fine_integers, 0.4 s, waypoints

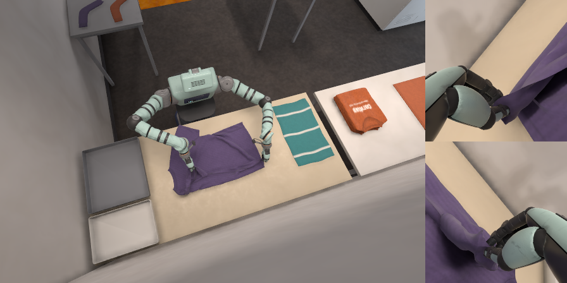R 625 -172 134, 9 1 -100, 99 8 9, 0, tips 14 37 102, 18 49 105, 4 46 103. L 700 322 67, 6 0 -100, -100 6 -5, 0, tips 16 -36 103, 19 -48 106, 7 -45 105. Base. Camera 937 -164 1430, -32 13 -94, 30 95 3
62543,-17158,13388,20844,22616,1046,0,1389,3715,10231,1754,4932,10485,389,4613,10302,70001,32190,6723,-21291,22523,-561,0,1568,-3604,10266,1896,-4785,10554,731,-4460,10458,0,0,0

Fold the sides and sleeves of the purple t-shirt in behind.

59519,-17081,9279,21120,22913,462,0,1761,6379,8617,1646,2725,9374,389,3812,10000,68559,32037,5265,-21489,22736,-236,0,1731,-6408,8597,1570,-2452,9315,447,-3400,9848,-1,-1,0
